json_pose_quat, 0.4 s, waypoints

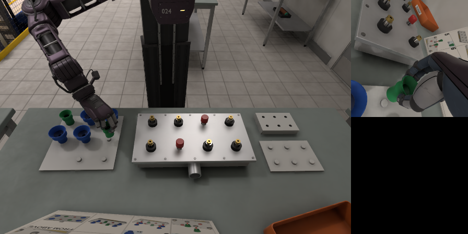R 476 -285 82, 11 -2 -99, 70 72 6, 21, tips 13 22 104, 20 55 105, 5 56 105, -8 35 48, -18 33 44. Base. Camera 914 -160 583, -65 15 -74, 19 98 3
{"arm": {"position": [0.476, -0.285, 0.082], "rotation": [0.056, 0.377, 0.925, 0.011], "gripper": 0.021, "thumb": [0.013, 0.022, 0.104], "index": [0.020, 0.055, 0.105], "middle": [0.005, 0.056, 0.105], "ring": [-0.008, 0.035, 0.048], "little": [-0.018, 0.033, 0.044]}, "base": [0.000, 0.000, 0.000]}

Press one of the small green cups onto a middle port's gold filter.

{"arm": {"position": [0.508, -0.203, 0.132], "rotation": [0.052, 0.377, 0.925, 0.012], "gripper": 0.006, "thumb": [0.013, 0.026, 0.104], "index": [0.020, 0.053, 0.105], "middle": [0.005, 0.053, 0.104], "ring": [-0.009, 0.036, 0.047], "little": [-0.018, 0.034, 0.043]}, "base": [0.000, -0.001, -0.001]}
